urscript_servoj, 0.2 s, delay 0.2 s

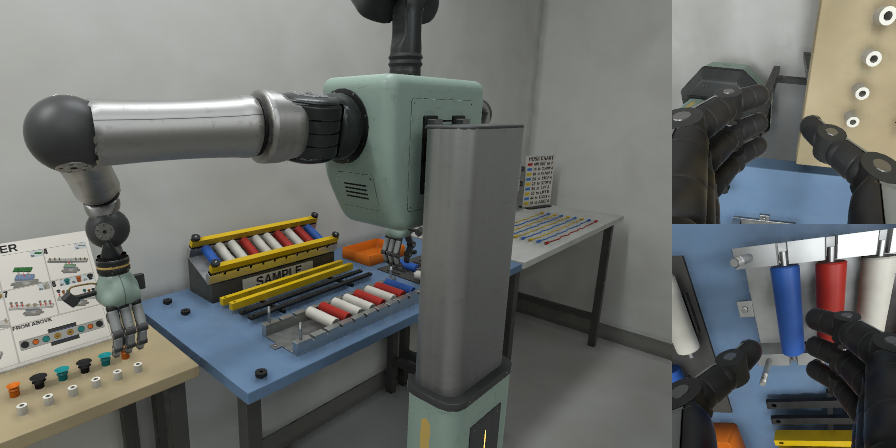R joints 107 69 -139 129 -65 -18 57, 334 -369 123, 0 -10 -100, 3 99 -10, 33, tips 0 -26 145, 23 25 146, 0 24 146, -23 25 147. L joints 100 82 -123 110 -71 -5 -63, 366 471 131, -6 -1 -100, 100 0 -6, 24, tips 0 22 145, 23 -20 147, 0 -20 147, -23 -20 147. Torso joints 890. Base. Camera -538 745 579, 70 -67 -23, -69 -73 0
servoj([1.8755, 1.2029, -2.4320, 2.2591, -1.1267, -0.3199, 0.9962]) # right
rq_move(188) # right
set_thumb([0.000, -0.026, 0.145]) # right
set_index([0.023, 0.025, 0.146]) # right
set_middle([0.000, 0.024, 0.146]) # right
set_ring([-0.023, 0.025, 0.147]) # right
servoj([1.7449, 1.4384, -2.1468, 1.9246, -1.2325, -0.0830, -1.1076]) # left
rq_move(207) # left
set_thumb([0.000, 0.022, 0.145]) # left
set_index([0.023, -0.020, 0.147]) # left
set_middle([0.000, -0.020, 0.147]) # left
set_ring([-0.023, -0.020, 0.147]) # left
set_torso([0.890])
set_base([0.000, 0.000, 0.0000])

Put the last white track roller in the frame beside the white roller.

servoj([1.7947, 1.5241, -2.3122, 2.0059, -1.1195, -0.2605, 0.4828]) # right
rq_move(189) # right
set_middle([0.000, 0.024, 0.147]) # right
set_ring([-0.023, 0.024, 0.147]) # right
servoj([1.7761, 1.4303, -2.1840, 1.9210, -1.2258, -0.0784, -1.1050]) # left
rq_move(205) # left
set_torso([0.889])
set_base([0.000, 0.000, -0.0002])
